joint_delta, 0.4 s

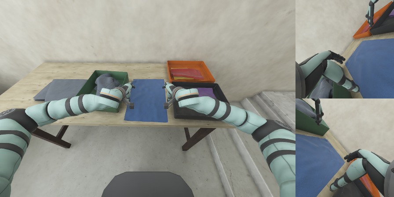R joints 55 49 -49 119 42 -83 86, 552 -107 902, 33 8 -94, 91 22 34, 79, tips 13 -7 104, 18 85 106, 3 86 106. L joints 64 53 -60 119 42 -81 95, 551 96 902, 33 -8 -94, -91 22 -34, 79, tips 12 6 104, 18 -86 105, 3 -85 106. Torso joints 203. Base. Head 0 40. Camera 167 0 1322, 64 0 -77, 0 -100 0

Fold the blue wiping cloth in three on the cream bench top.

R378540483647293546538500t500500500i500500500m500500500 L377560498646286537547501t500500501i500500500m500500500
